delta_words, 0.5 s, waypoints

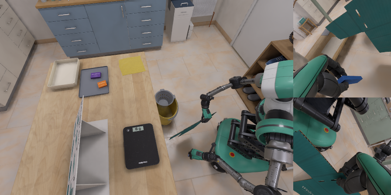R 476 1166 528, -23 96 -13, 51 1 -86, 0, tips 15 38 124, 21 50 125, 4 50 126, -12 51 120, -28 48 109. L 366 1263 255, -1 100 0, 90 1 -44, 9, tips 15 -33 124, 21 -58 126, 4 -57 126, -12 -50 122, -27 -52 109. Base. Camera 1657, -2 83 55, 100 2 0

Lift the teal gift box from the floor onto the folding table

R up 134 open 1t502528487i498481490m501492495r500499499l501500499 L left 1 up 134 tipaway 0 close 9t500492498i500505498m500503499l500500500 B500500500
